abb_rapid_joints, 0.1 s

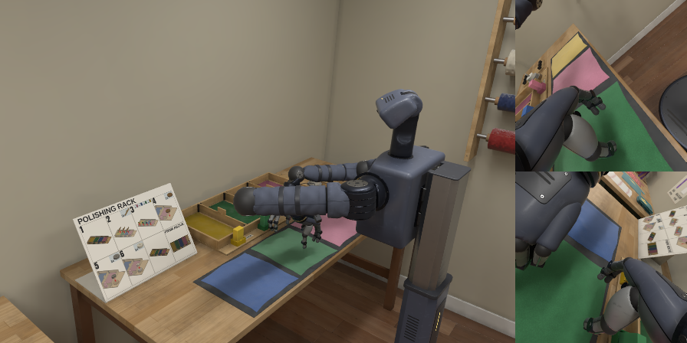R joints 59 26 -72 89 83 -61 -35, 507 0 82, 0 0 -100, 5 100 0, 71, tips 15 3 124, 24 87 125, 6 91 125, -10 40 66, -21 39 60. L joints 83 34 -114 118 77 -32 -9, 354 6 67, -1 0 -100, 6 100 0, 55, tips 16 -12 124, 24 -83 126, 6 -82 126, -10 -40 66, -21 -39 59. Torso joints 728. Base. Camera -489 1371 1009, 59 -71 -38, -76 -65 4
T_ROB_R: MoveAbsJ [59.0,26.5,-71.6,88.6,82.8,-60.9,-35.3], vmax, fine, tool0;
T_ROB_R: g_MoveTo 70.7;
T_ROB_R: Set_thumb [15.2,3.4,124.4];
T_ROB_R: Set_index [23.8,87.5,125.3];
T_ROB_R: Set_middle [6.0,90.5,125.3];
T_ROB_R: Set_ring [-10.1,40.3,66.0];
T_ROB_R: Set_little [-21.1,38.8,59.8];
T_ROB_L: MoveAbsJ [82.9,33.9,-114.1,117.5,76.8,-31.8,-8.7], vmax, fine, tool0;
T_ROB_L: g_MoveTo 55.5;
T_ROB_L: Set_thumb [15.6,-12.1,124.4];
T_ROB_L: Set_index [24.1,-83.3,125.6];
T_ROB_L: Set_middle [6.3,-81.9,125.5];
T_ROB_L: Set_ring [-9.8,-40.0,66.1];
T_ROB_L: Set_little [-21.3,-38.7,59.4];
Set_torso [728.0];
Set_base [0.0,0.0,0.0];

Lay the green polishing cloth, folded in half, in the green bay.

T_ROB_R: MoveAbsJ [57.2,26.1,-72.0,86.7,82.1,-59.3,-37.0], vmax, fine, tool0;
T_ROB_R: g_MoveTo 59.4;
T_ROB_R: Set_thumb [15.2,9.2,124.3];
T_ROB_R: Set_index [23.8,82.2,125.3];
T_ROB_R: Set_middle [6.0,82.5,125.3];
T_ROB_R: Set_ring [-10.4,40.2,66.6];
T_ROB_R: Set_little [-20.8,38.9,59.7];
T_ROB_L: MoveAbsJ [80.9,33.4,-114.7,116.0,75.2,-30.8,-9.1], vmax, fine, tool0;
T_ROB_L: g_MoveTo 49.8;
T_ROB_L: Set_thumb [15.1,-13.7,124.3];
T_ROB_L: Set_index [23.5,-81.4,125.6];
T_ROB_L: Set_middle [6.3,-81.0,125.5];
T_ROB_L: Set_ring [-9.8,-40.5,65.2];
T_ROB_L: Set_little [-21.3,-39.3,59.7];
